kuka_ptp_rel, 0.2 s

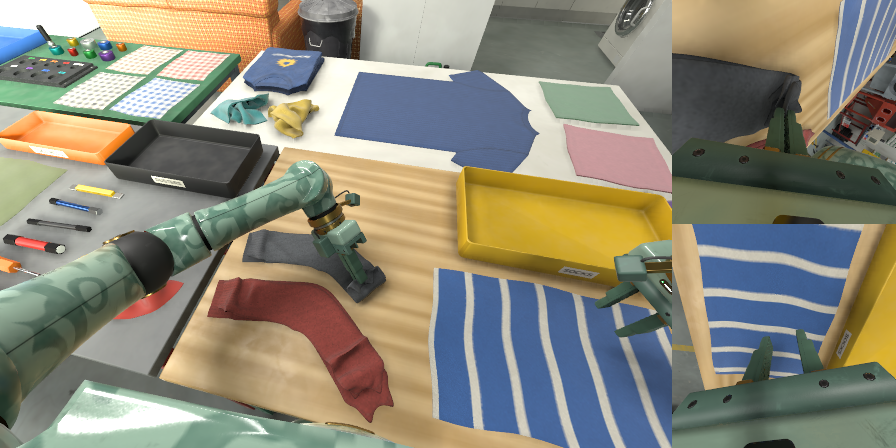R joints 73 81 -79 124 111 -99 -35, 354 -375 981, 0 0 -100, 95 31 0, 33. L joints 51 20 -60 78 121 -101 39, 407 15 883, -41 -54 -73, -44 -59 68, 3. Torso joints 376. Base. Head 10 52. Camera 127 13 1406, 61 11 -79, 17 -99 0

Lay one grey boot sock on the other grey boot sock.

R: PTP_REL {A1 0.01, A2 -0.01, A3 0.00, A4 0.04, A5 0.00, A6 -0.03, A7 0.06}
L: PTP_REL {A1 -0.38, A2 0.13, A3 0.41, A4 -0.46, A5 0.46, A6 0.12, A7 -0.93}
L: GRIP(0.3)
